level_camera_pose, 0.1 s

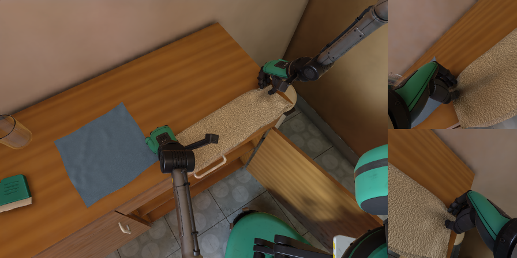R 242 698 497, -1 100 -1, -60 0 80, 20, tips 15 24 124, 21 58 126, 4 59 125, -13 60 121, -28 59 110. L -82 697 277, -3 100 5, 47 6 -88, 17, tips 14 -25 125, 21 -57 126, 4 -57 126, -12 -59 121, -28 -58 109. Camera 1518, -1 90 44, 100 1 0
R560675374499600499440500580020t500500500i500500500m500500500r500500500l500500500 L480674319497600505547506412017t500500500i500500500m500500500r500500500l500500500

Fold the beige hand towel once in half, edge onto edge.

R560675374499600499440500580003t500502500i500494500m500495500r500495500l500494500 L479675319497600505547506412000t500499500i500508499m500506500r500505500l500506500
